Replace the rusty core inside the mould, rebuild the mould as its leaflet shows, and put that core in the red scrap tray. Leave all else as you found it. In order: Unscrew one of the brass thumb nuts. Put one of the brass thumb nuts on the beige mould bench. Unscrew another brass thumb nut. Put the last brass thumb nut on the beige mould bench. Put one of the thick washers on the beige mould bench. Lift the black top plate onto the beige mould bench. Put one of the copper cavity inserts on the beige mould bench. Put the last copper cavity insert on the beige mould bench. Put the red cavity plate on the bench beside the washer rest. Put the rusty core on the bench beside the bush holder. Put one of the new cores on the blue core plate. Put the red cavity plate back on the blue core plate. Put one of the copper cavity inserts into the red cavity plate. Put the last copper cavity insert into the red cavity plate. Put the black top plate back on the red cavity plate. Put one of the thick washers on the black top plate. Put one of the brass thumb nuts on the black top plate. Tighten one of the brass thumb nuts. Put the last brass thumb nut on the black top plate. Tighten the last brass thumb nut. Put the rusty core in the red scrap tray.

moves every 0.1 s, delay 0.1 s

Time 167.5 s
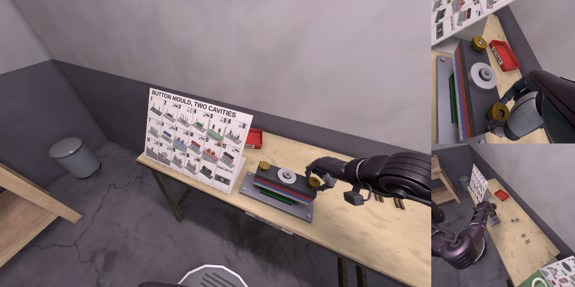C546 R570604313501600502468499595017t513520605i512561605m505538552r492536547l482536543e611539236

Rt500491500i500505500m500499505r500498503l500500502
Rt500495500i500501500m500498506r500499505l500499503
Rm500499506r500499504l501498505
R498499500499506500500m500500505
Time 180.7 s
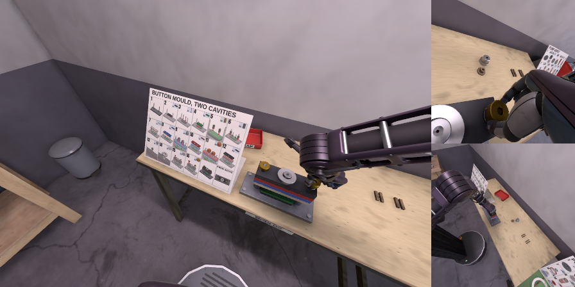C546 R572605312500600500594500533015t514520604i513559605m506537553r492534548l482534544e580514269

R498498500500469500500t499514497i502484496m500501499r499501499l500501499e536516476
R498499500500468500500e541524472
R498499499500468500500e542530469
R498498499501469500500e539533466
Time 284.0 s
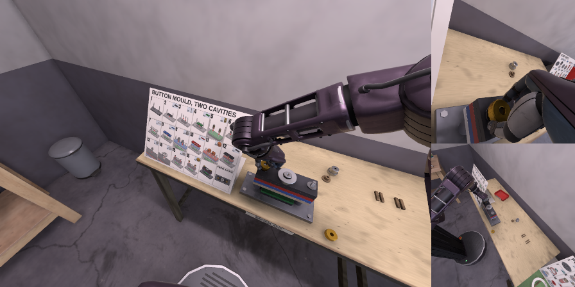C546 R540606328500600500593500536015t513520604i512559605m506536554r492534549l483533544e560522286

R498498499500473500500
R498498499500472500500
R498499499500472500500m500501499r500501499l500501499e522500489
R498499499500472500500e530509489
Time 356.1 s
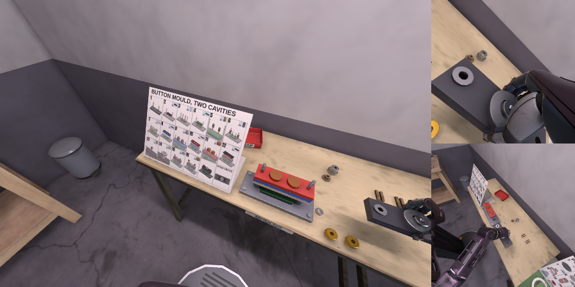C546 R619605284500600500542500591048t513509605i519569606m504570606r490570602l478566592e609556195

R526524481
R525527482
R522529482
R519530484e499499498
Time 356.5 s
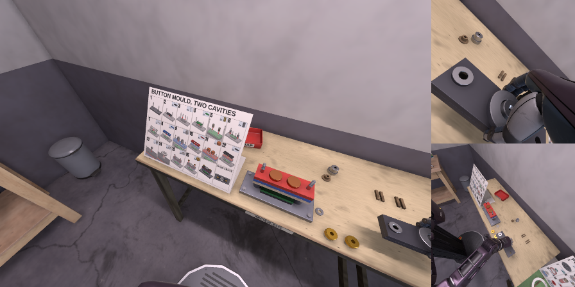C546 R629615276500600500542500591048t513509605i519569606m504570606r490570602l478566592e607560189

R515528487
R510525491
R506522495
R503519498t504544484i498474494l499498500
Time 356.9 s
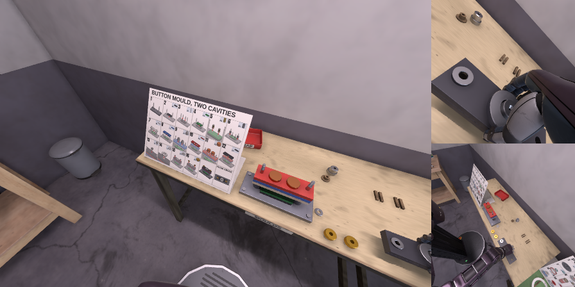C546 R636628271500600500542500591048t513509605i519569606m504570606r490570602l478566592e607560190

R500516500
R498512500
R498508500
R498503499l500498500
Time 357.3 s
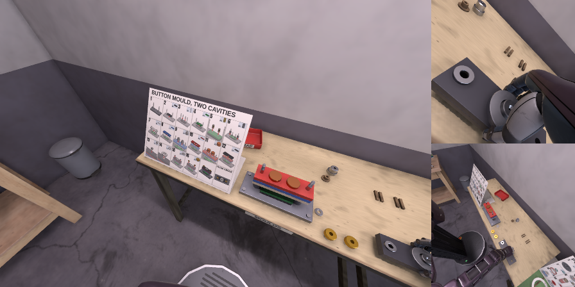C546 R637635270500600500542500591048t514509605i517569605m504570606r490569602l477565592e608560193

hold
R498498500
hold
hold
Rt501544484m500486497l501498500
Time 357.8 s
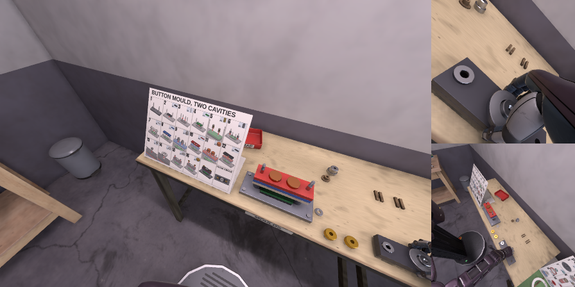C546 R637637270500600500542500591048t515509605i517569605m504570606r489569602l477565592e609560193

R498498500
R498499500
hold
R498499500
R498499500
R498500500
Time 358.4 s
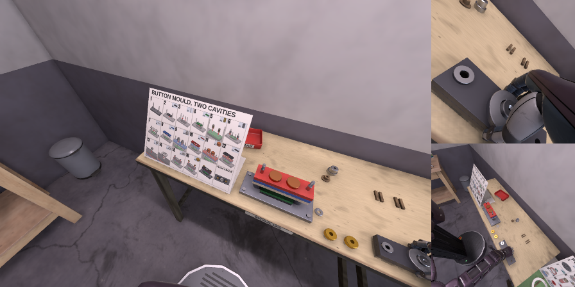C546 R637637270500600500542500591048t514509605i517569605m504570606r489569602l477565592e609560193

hold
R499499501t500544484m500486496
R499499501
R498499500
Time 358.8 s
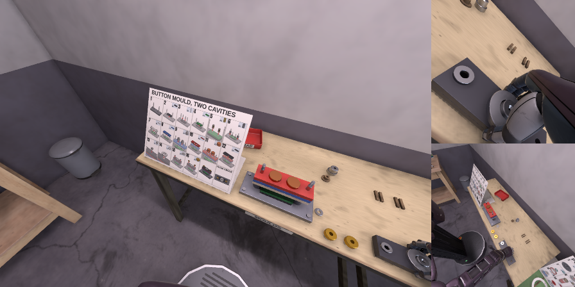C546 R637638270500600500542500591048t514509605i517569605m503570606r489569602l477565592e609560194

R498499500
R498499500
R498500500
R498500500
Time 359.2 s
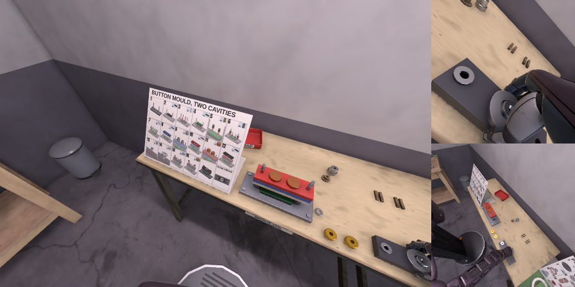C546 R637639270500600500542500591048t513509605i516569605m503570605r489569602l477565592e609560194

R499500500
R499499500
hold
R498500500
R498501500
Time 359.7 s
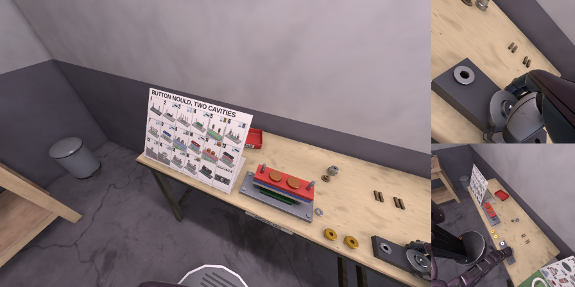C546 R637639270500600500542500591048t513509605i516569605m503570605r489569602l477565592e609560195

Rt500544484i501474494l500498500
R499498500
hold
hold
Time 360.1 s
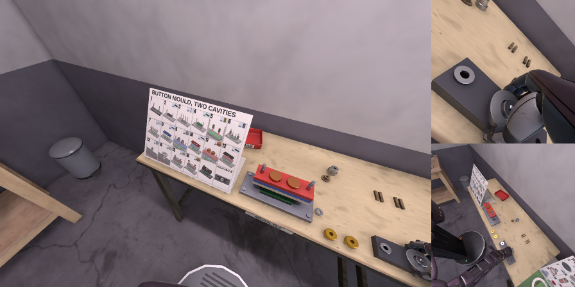C546 R637639270500600500542500591048t513509605i517569605m503570605r489569602l477565592e610560195

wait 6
R498498500
hold
hold
hold
R499499500
hold
hold
R499501501t500535491i500480497m501489498r500496499l499498500
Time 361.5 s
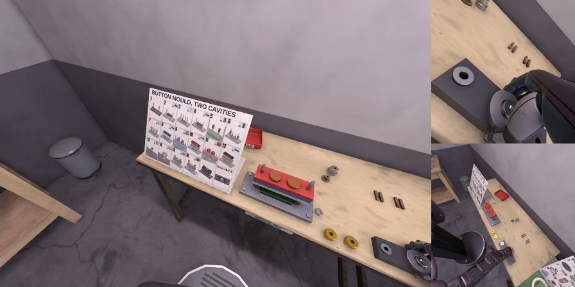C546 R637639270500600500542500591048t512509605i518569605m503570605r490569602l477566591e609560195

Rt499512499i500493500m500496500r500499500l500499500
Rt500499500i500501500m500501500r500501500l500501500
Rt500497500i500503500m500503500r500503500l500503500
Rt500496499i500505500m500505500r500505500l500506500
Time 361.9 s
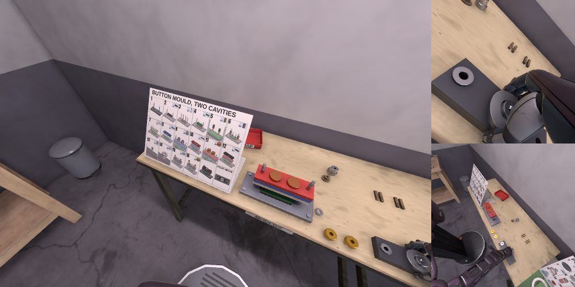C546 R638639270500600500542500591052t513506605i518570606m503571606r489570602l478566591e610560195

R499500500t500492499i500510500m500509500r500508500l500512499
Rt500491499i499512499m500510499r500509500l500513497
Rt500491500i500511499m500510499r500509500l500511496
Ri500504500m500504500l499505498
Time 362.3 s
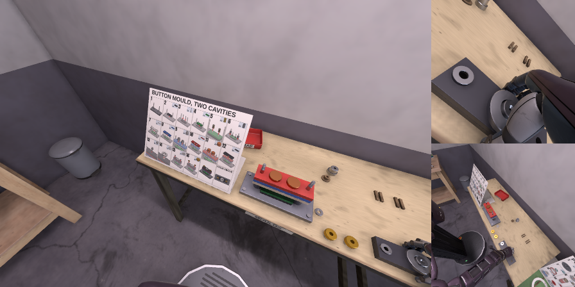C546 R637640270500600500542500591072t513498604i518582605m503581605r489580602l478580590e610560195

Rt500498500
Rt500501500i500498500
hold
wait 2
R498494500
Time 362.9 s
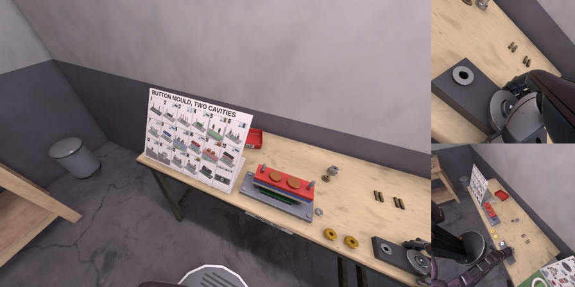C546 R637640270500600500542500591076t512495604i518583605m503584605r489584602l476584588e610560195

R497487500
R498479500
R498473501
R496471503
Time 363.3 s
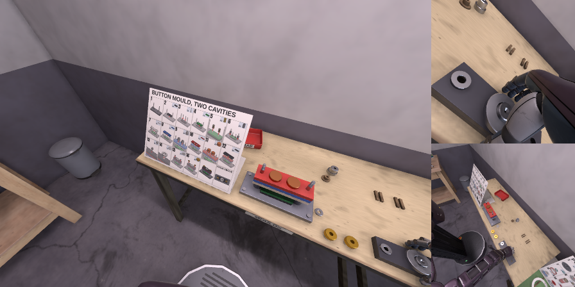C546 R637635270500600500542500591076t512495604i518584605m503584605r489584602l476584588e609560192

R493472505
R491479506
R491485505
R494492504
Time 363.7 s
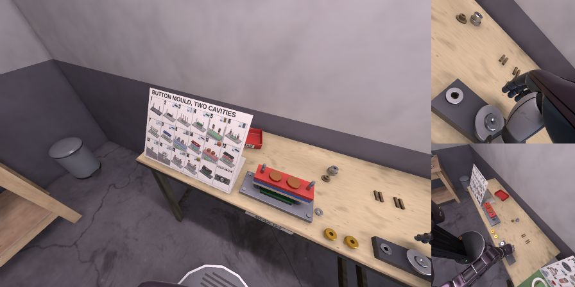C546 R635625272500600500542500591076t512495604i518584605m503584605r489584602l476584588e607560189

hold
R499499501
hold
hold
Rm500499500
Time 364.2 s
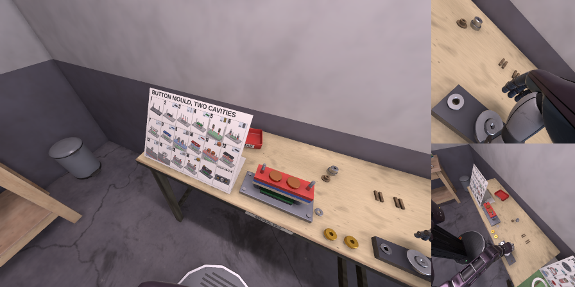C546 R634623272500600500542500591076t512495604i518584605m503584605r489584602l476584588e607560189

Rt500498500i498502500m500488499r500494500l500499501
Rt500497500i497504500m500465486r500470494l502483504
Rt500495499i496504499m501457467r501454475l505459496
Rm502470462r502461461l506452473
Ri498502499m501489474r501482462l503470460
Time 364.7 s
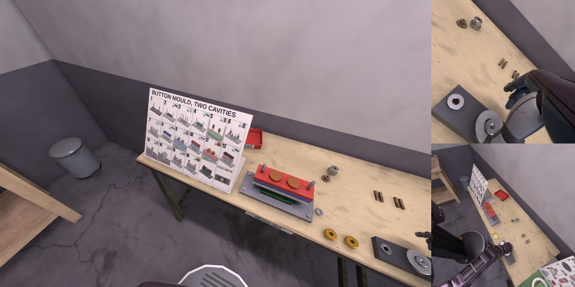C546 R634623272500600500542500591064t512492604i515587605m504548590r490552594l479562592e607560189

Ri499502499r500496479l501491471
Rm500499496r500500495l500501487
Rr501500498
Rl500501497
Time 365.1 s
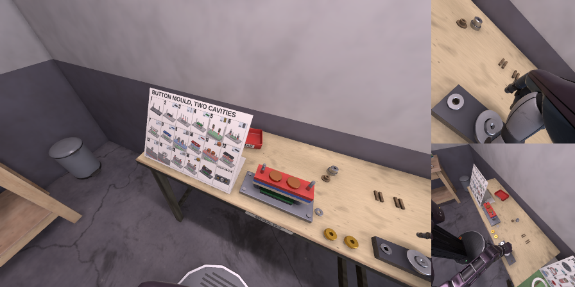C546 R634623272500600500542500591060t512490603i513587605m505537564r491534558l482532553e607560189

R497498502i500502499
R493494505500499500500r500500499
R487489509t500502501i499501500
R481484512500498500500
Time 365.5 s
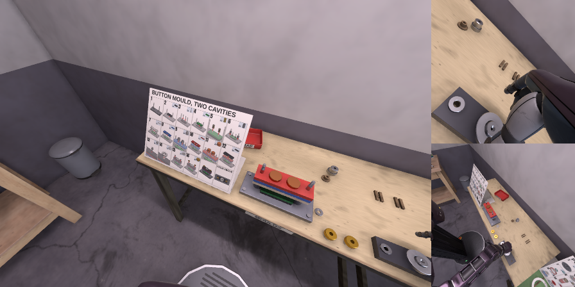C546 R633622273500600500541500591059t512490603i513585605m505536563r492534556l482533550e607560189

R475479516500497500500t500504501i500499500
R469475520500496500500
R463474523500495500500t500506501i500495501
R460475525500495500500t500516502i500484502m500500498r500500498l501500499
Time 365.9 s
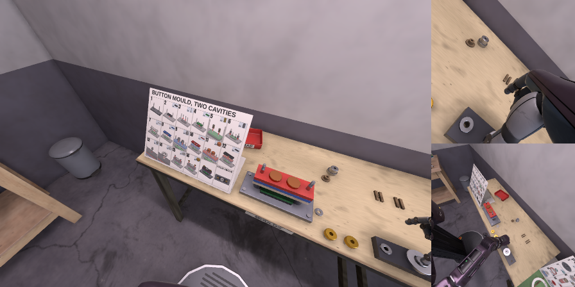C546 R623614280500600500538500593054t512494604i513584605m505536563r492534556l482533550e608559191

R458478527500494500500t500505501i500494501m500501500r500500499l501500500
R457480527500495500500t501517501i501483501m500500498r500500498l500500499
R456481528500495501500t500496499i500505499m500500501r500500501l500500501
R457482528500495500500t500508500i500492500m500500499r500500499l500500499
